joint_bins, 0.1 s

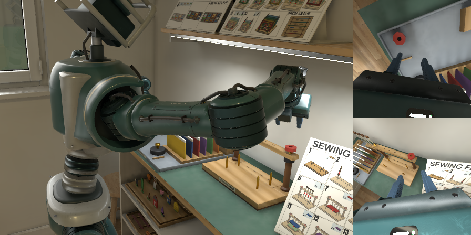R joints 123 68 -113 110 104 -48 -1, 520 -237 326, 54 46 -71, 65 -76 1, 47. L joints 41 97 -62 101 90 -65 69, 336 534 87, 5 1 -100, 89 -45 4, 51. Torso joints 451. Base. Camera -128 -950 615, 37 88 -30, 92 -38 2

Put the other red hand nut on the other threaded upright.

128 128 128 128 128 128 128 108 126 127 126 117 133 128 125 118 128 128 128 128
